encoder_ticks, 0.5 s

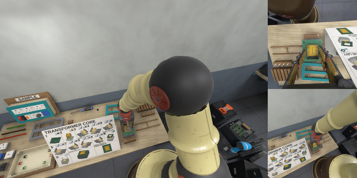R joints -23 3 24 127 -1 27 22, 376 145 898, 0 0 -100, -3 100 0, 51. Torso joints 192. Base. Camera 51 176 1681, 64 -15 -75, -22 -97 0
1788,2083,2317,3489,2042,2350,2295,51,192,0,0,2048

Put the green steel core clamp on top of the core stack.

1788,2087,2320,3488,2041,2344,2297,47,192,0,0,2048
